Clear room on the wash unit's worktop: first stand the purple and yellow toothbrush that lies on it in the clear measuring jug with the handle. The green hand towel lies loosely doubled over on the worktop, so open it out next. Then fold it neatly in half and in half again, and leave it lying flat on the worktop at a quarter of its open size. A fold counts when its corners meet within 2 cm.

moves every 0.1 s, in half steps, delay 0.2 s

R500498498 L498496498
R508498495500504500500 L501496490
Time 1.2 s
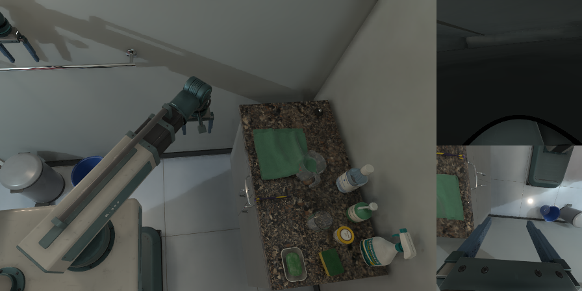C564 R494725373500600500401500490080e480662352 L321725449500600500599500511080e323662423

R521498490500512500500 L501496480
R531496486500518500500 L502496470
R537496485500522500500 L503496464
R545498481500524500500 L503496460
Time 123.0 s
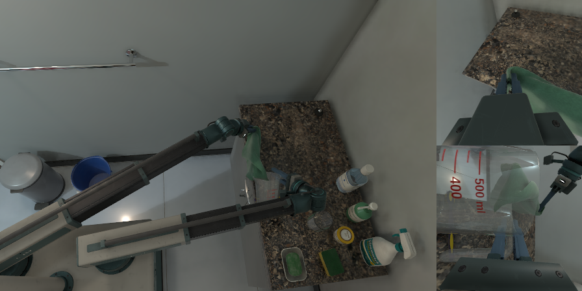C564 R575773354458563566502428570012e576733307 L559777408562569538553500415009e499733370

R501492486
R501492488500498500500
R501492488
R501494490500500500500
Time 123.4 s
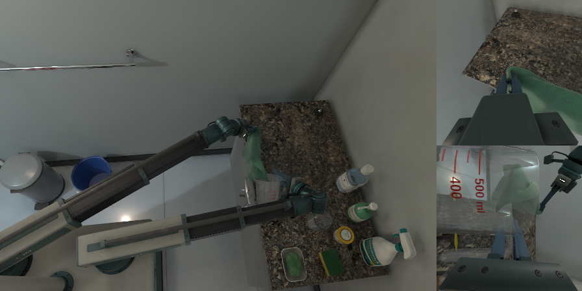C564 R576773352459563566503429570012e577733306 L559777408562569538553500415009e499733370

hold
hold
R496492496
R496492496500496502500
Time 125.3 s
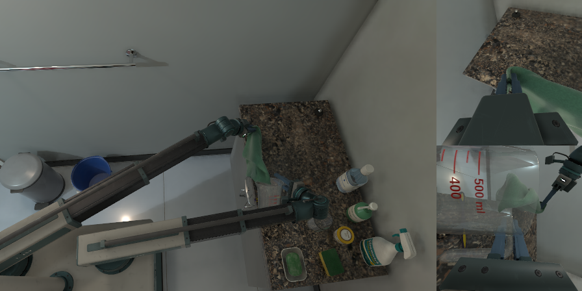C564 R578773348460563567504428570012e577733302 L559777408562569538553500415009e499733370

R498494494
hold
hold
hold
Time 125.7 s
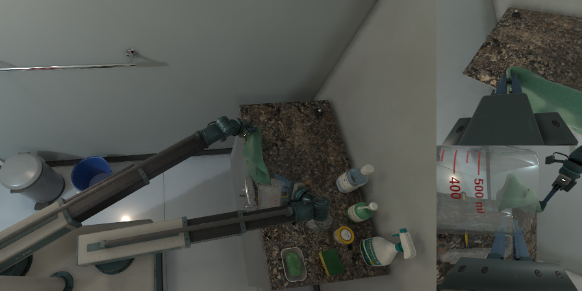C564 R578773347461563567504428570012e577733300 L559777408562569538553500415009e499733370

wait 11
R498494494500500502500
R499494492
R501494490500500500500
R501494490500500500500
R501494488
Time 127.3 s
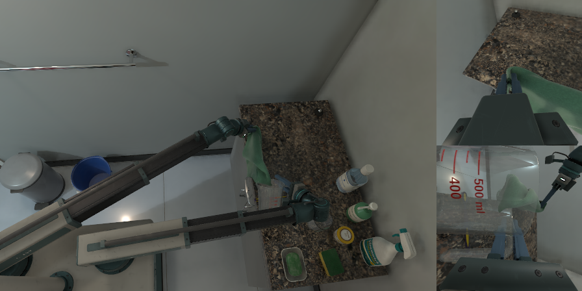C564 R578773346461563567505428570012e577733300 L559777408562569538553500415009e499733370

R501494486500500502500
R501494484
R499494486500500500500
R499494486500500500500
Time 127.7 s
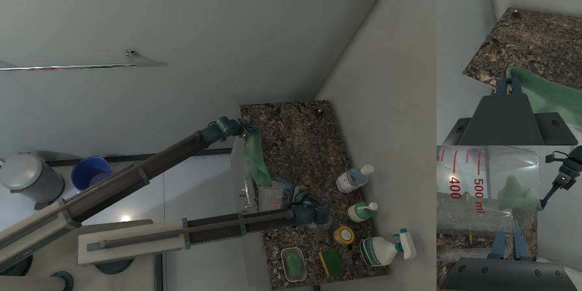C564 R579773344462563568506428569012e577733298 L559777408562569538553500415009e499733370

R499494486
R501494488
R499494490500498502500
R499494492
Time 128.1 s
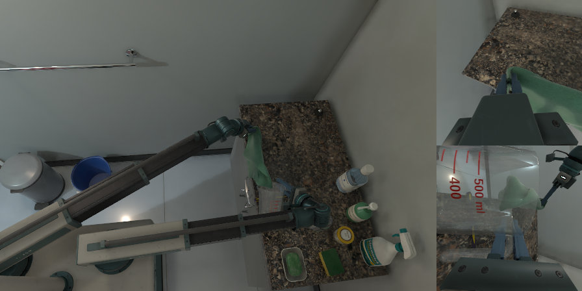C564 R579773342464563569507428569012e577733296 L559777408562569538553500415009e499733370

hold
hold
hold
hold
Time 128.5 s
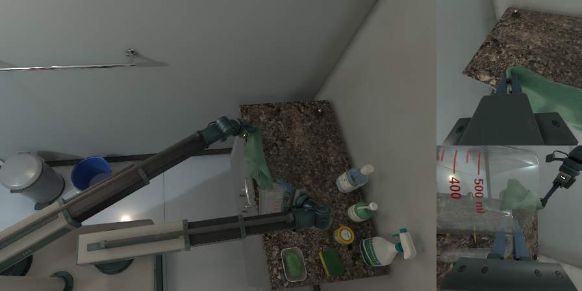C564 R580773342464563569508428569012e577733295 L559777408562569538553500415009e499733370

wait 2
R498494494
R499494490
R499494488500500500500
R499494486
R499494486
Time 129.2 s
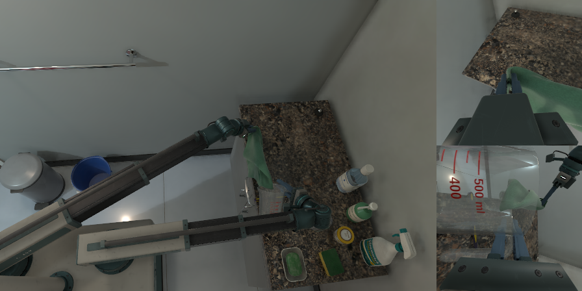C564 R580773341464563569508428569012e577733294 L559777408562569538553500415009e499733370

R501494486500498502500
R501494484
R501494484500498502500
R501494484500500500500
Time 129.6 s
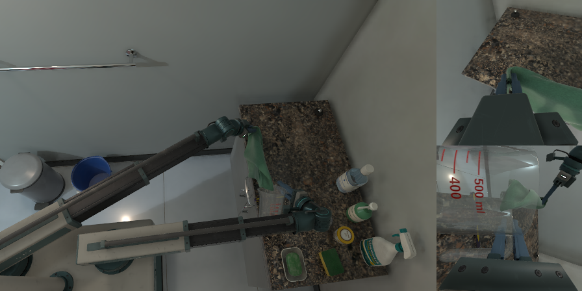C564 R580773339465563570509428569012e577733293 L559777408562569538553499415009e499733370

R501494486
R501494488
R499496488
hold
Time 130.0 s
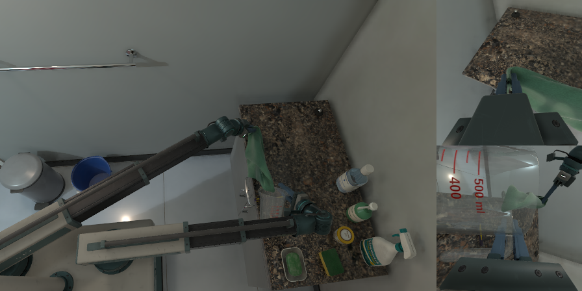C564 R581773337466562570509428569012e577733290 L559777408562569538553500415009e499733370

R498494494
hold
hold
hold
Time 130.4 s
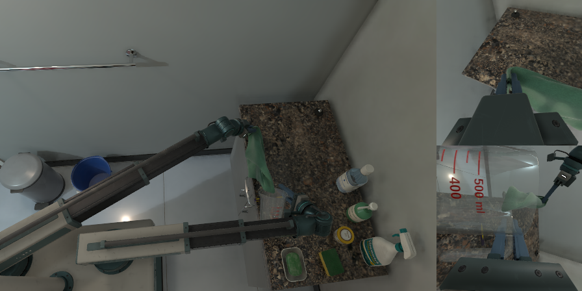C564 R581773336466563570509428569012e577733290 L559777408562569538553500415009e499733370

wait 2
L495492508
L495490512502498498500
L495490514504496498500
L495488516504496498500
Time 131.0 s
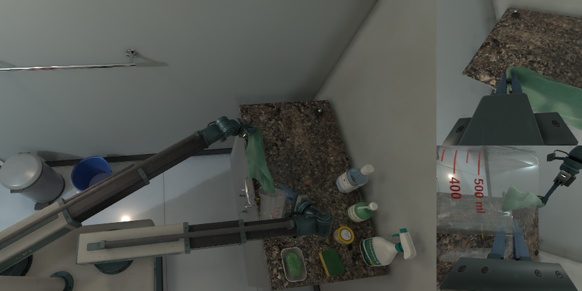C564 R581773336466562570509428569012e577733289 L559777408562569538553499415009e499733370

R498496496498498502500 L495488518504496496500
L493488520504496496500
L493488520504494496500
R498494494 L495488516
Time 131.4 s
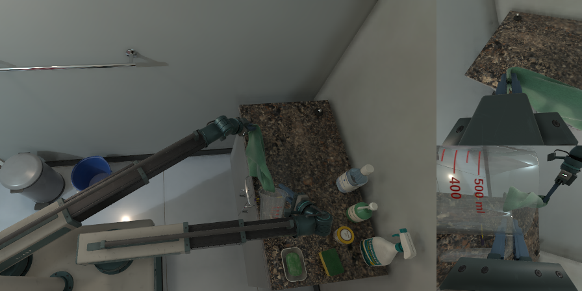C564 R581773337466563570510428569012e577733290 L559776410563567540554500416009e498733371

L495488510502498496500
R498494498500500500500 L495490510502498498500
L495492508
hold
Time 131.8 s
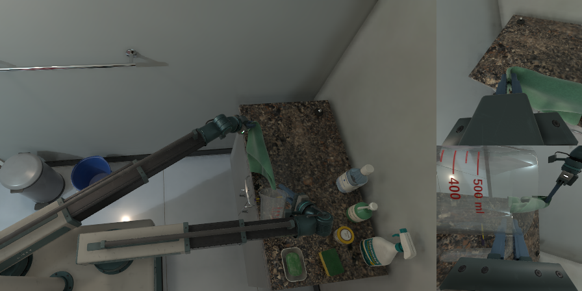C564 R581773336465563570510428569012e577733290 L558774413564565542555500417009e497733372

hold
hold
hold
hold
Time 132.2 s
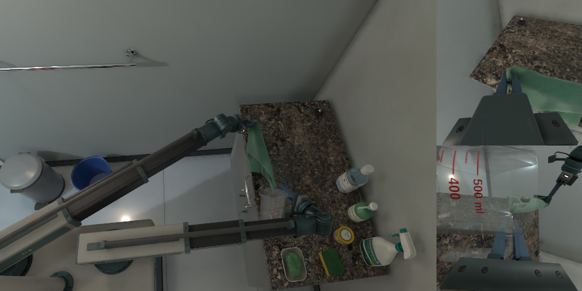C564 R581773336465563570510428569012e577733290 L558774413564565542555500417009e497733373

hold
hold
L496492506502498498500
L497490508
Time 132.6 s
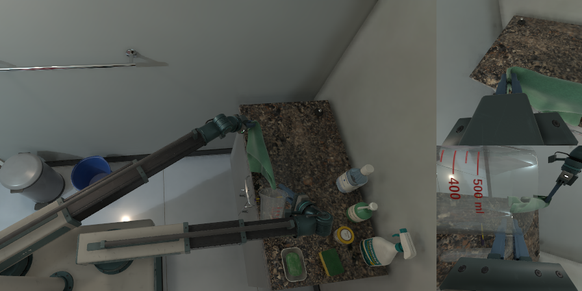C564 R581773336465563570510428569012e577733290 L558774413564565542555500417009e497733373

L497488510502498498500
L495488512502498496500
L493488514502498496500
L495488514504498496500
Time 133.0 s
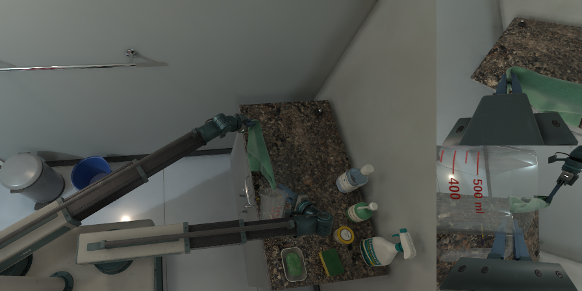C564 R581773336465563570510428569012e577733290 L558773415565563543556500417009e497733373

L495488514
L497488508502500496500
L498488506
L498490506502500498500
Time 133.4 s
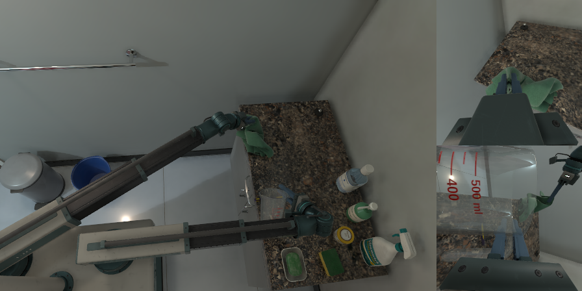C564 R581773336465563570509428569011e577733289 L558772418566561545556500417009e496733375

hold
hold
hold
hold
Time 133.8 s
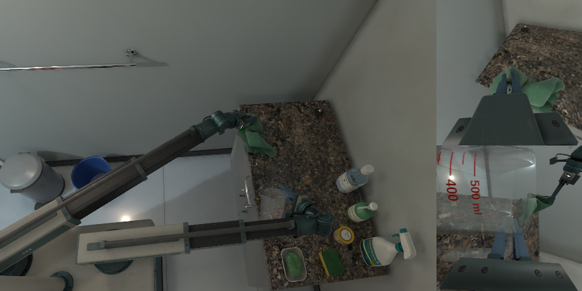C564 R581773336465563570509428569011e577733289 L558771419567560545556500417009e495733376

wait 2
R499490508502502500500 L490494501500498500500
R503484520506502500500 L484494505500496498500
R504482526508504499500 L479492507
R506480527508504499500 L477492506502498498500
R504478528510504499500 L473492508502496498500
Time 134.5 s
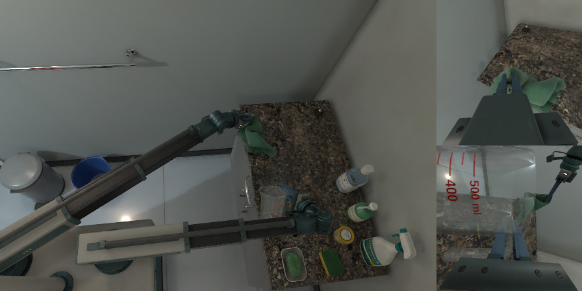C564 R582771339466560572510426566011e577733291 L556771419566559546557500418009e494733376

R506478531510506499500 L471492510
R506476533510506499500 L469492510502496498500
R508476533510506499500 L469492508502496498500
R510476533510508499500 L467492508502494498500
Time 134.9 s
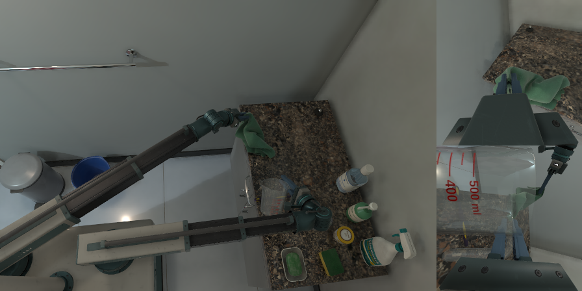C564 R583768346470555578512421560011e577733293 L550770422566558548558500419009e489733376

R509474535512510499500 L465492509
R509472535512510499500 L463492511500496498500
R511474535510510499500 L463492511500494498500
R513474535510510499500 L463492509502494498500
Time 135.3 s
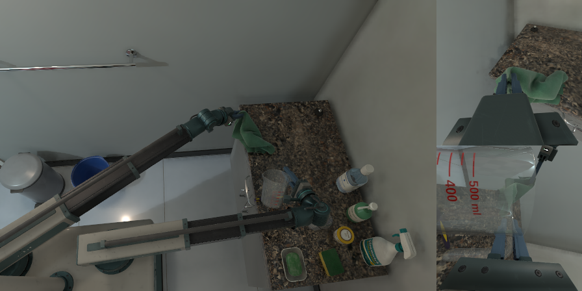C564 R586764354475548584514416552011e576733297 L543770424565557550560501420009e483733377

R515474535510510499500 L461492509502494498500
R518476533508512499500 L459490511502494498500
R520478534508514499500 L459490513502494498500
R520480532506514498500 L461492513502496498500
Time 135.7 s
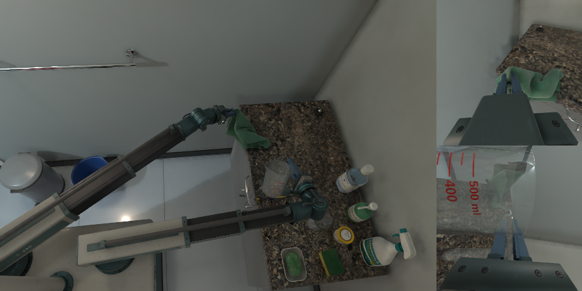C564 R589759362482541590517412544011e575733301 L535769426564556553563500423009e476733377

R520482532506514498500 L463492513502496498500
R522484532504516498500 L463492513502494498500
R526484530504516496500 L463492513502494498500
R528484528504518496500 L465490511502494498500
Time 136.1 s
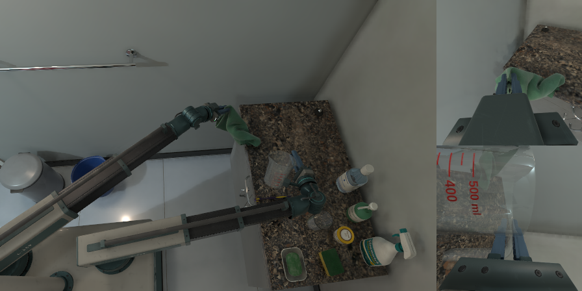C564 R595756370493536593520409537011e574733305 L527768429563554555566501425009e469733378

R530482528504520496500 L465490509502494498500
R532482528506522496500 L465492509
R536480525506524494500 L465492511502496498500
R536482523506524494500 L467492512502494496500
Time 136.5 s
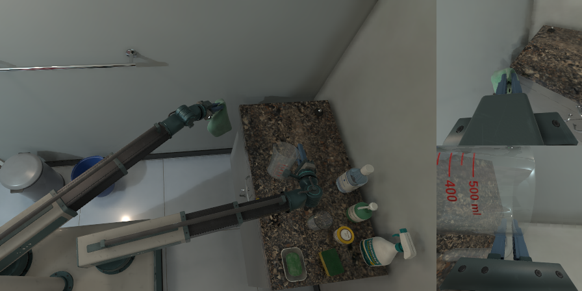C564 R601754376507533594522407530011e572733310 L520767432562553558568501427009e463733378

R537480521506524494500 L467492508
R537480517506526494500 L469492506502496498500
R535478515504526494500 L471492506
R535476511506526494500 L473492508500496500500
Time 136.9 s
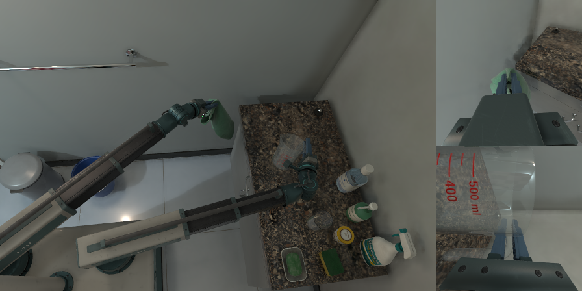C564 R610751382526527593523405521011e570733316 L513766435561552560570500429009e457733379

R538476507506528494500 L477492508500496498500
R536476505506528494500 L479492507502496498500
R534478504506526494500 L482494505
R532478500506526494500 L488496501
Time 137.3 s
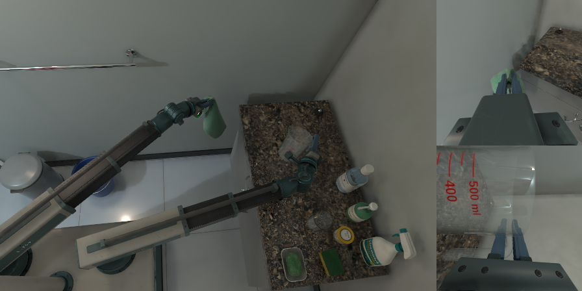C564 R619747384546522586522403513011e567733321 L508766437560551561571500430009e453733380

R530478498505526492500
R530476500505524492500 L498496498500498500500
R532476500504524494500
R534476501504524494500 L498494498
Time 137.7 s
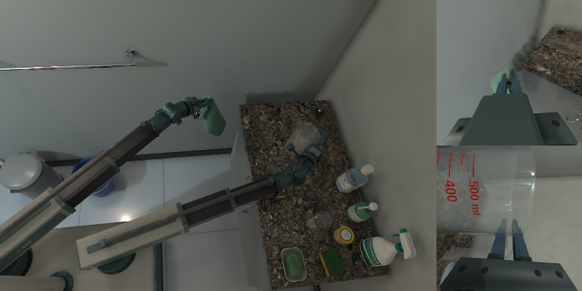C564 R626743385563515576518402505011e564733327 L506766437560551562572501430009e451733380

R536476501505524492500
R538474499503524492500
R538474499503522492500
R536474499505522492500
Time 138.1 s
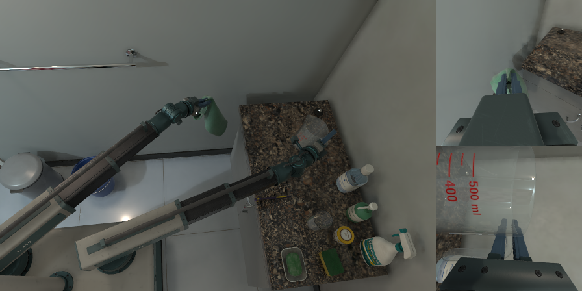C564 R635739386576509564513401498011e564733334 L506766437560551562572501431009e451733380

R534474499505522492500
R526478498505518492500
R520482497502514494500
R516486495502512496500
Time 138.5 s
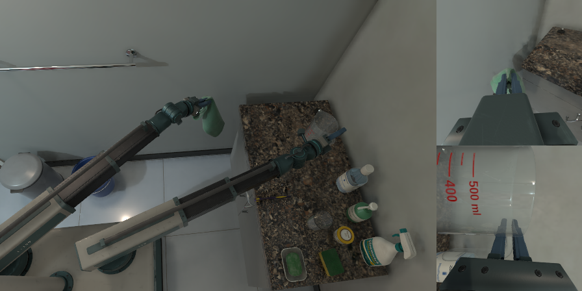C564 R643735386586502551506400495011e566733342 L506766437559551562572501431009e451733380

R516482495504512496500
R521476493505514492500
R525474492505518492500
R525476492505520492500
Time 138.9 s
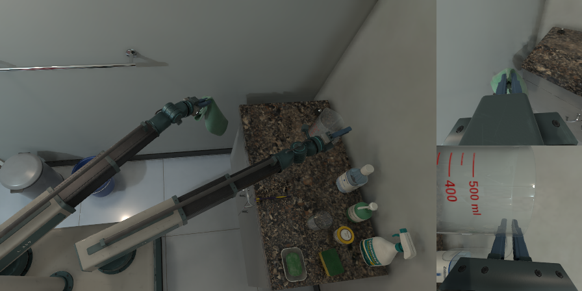C564 R648733385591498542502400492011e568733347 L506766437560551562572501431009e451733380

R523476490505520492500
R523478488502520494500
R521480488502518494500
R521482490502518494500
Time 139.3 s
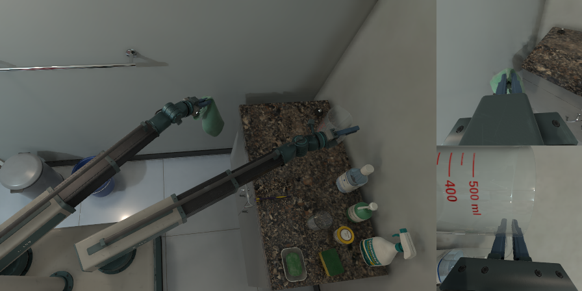C564 R654729384596492528494401490011e571733353 L506766437559551562572501431009e451733380

R519484489500518496500
R519486489500518496500
R517488489500518498500
R515490489500516498500
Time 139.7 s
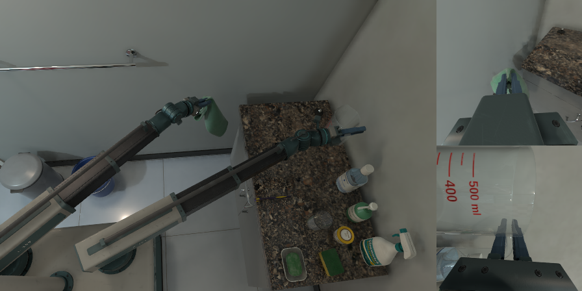C564 R658726382598488514489401491011e574733359 L506766437560551562572501431009e451733380

R515490489498516498500
R515492489498514500500
R515494491500514500500
R513494491500514500500
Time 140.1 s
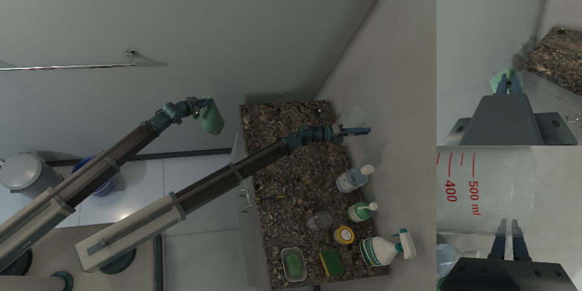C564 R663725380599487502487401494011e578733365 L506766437559551562572501431009e451733380

R509494493500510500500
R502494494500506500500
hold
hold
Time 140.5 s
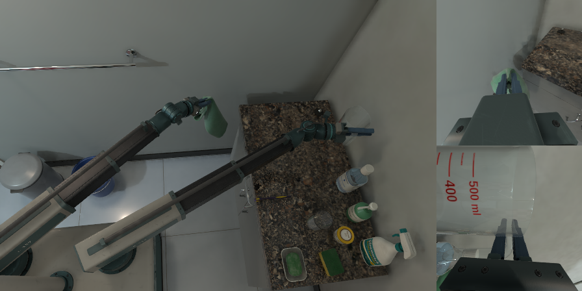C564 R665726379599487493486401496011e582733369 L506766437560551562572501431009e451733380

hold
hold
hold
R498494496
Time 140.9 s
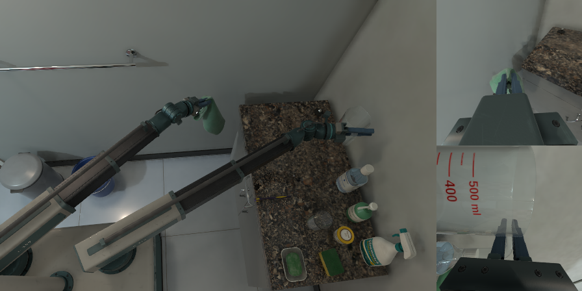C564 R665726379599487493486401496011e582733369 L506766437560551562572501431009e451733380

hold
hold
hold
hold
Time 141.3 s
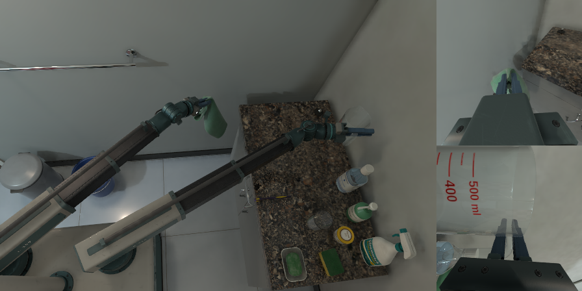C564 R665726378599487493487401496011e582733369 L506766437560551562572501431009e451733380

hold
hold
hold
hold
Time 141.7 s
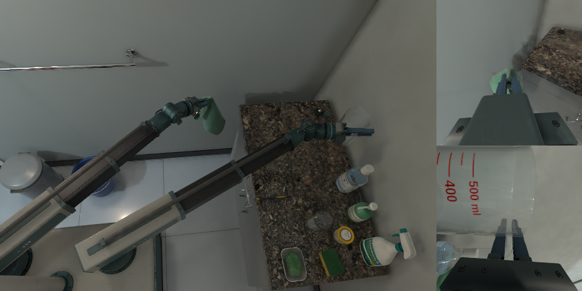C564 R665726378599487493487401496011e582733369 L506766437560551562572501431009e451733380

hold
hold
hold
hold
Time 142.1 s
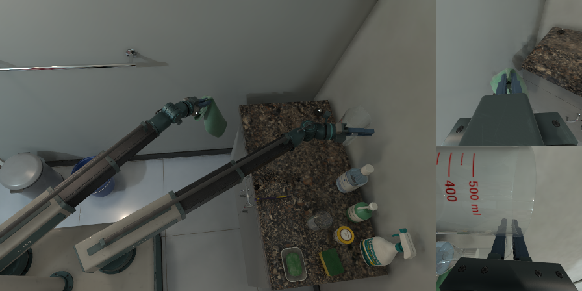C564 R665726378599487493487401496011e582733369 L506766437560551562572501431009e451733380

hold
hold
hold
hold
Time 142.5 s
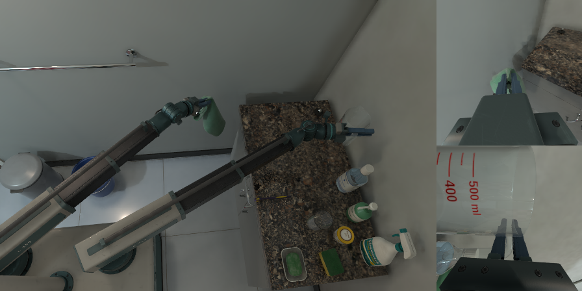C564 R665726378599487493487401496011e582733369 L506766437560551562572501431009e451733380

hold
hold
hold
hold
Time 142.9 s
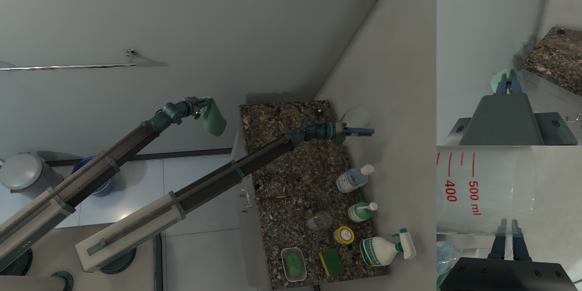C564 R665726378599487493487401496011e582733369 L506766437560551562572501431009e451733380

hold
hold
hold
hold
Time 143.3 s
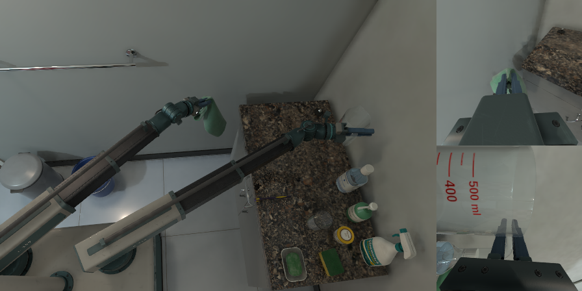C564 R665726378599487493487401496011e582733369 L506766437560551562572501431009e451733380

hold
hold
hold
hold
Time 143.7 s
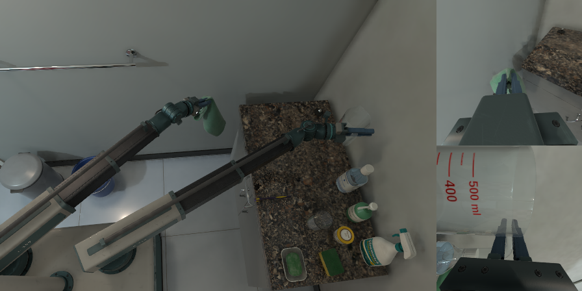C564 R665726378599487493487401496011e582733369 L506766437560551562572501431009e451733380

hold
hold
hold
hold
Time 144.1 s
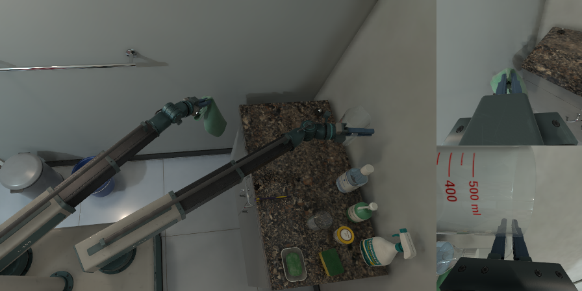C564 R665726378599487493487401496011e582733369 L506766437560551562572501431009e451733380

hold
hold
hold
hold
